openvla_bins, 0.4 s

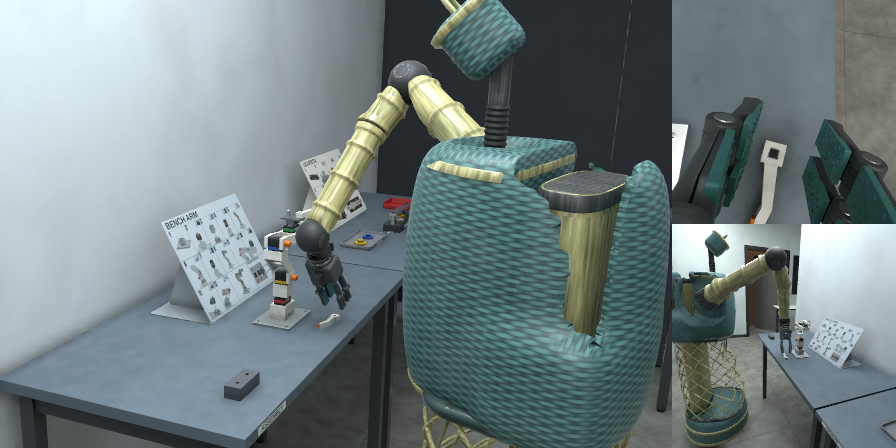R -1 198 2021, 25 72 64, 85 15 -51, 43. Base. Camera 764, 3 -97 -25

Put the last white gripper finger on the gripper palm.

129 142 136 129 128 126 98 128 128 128
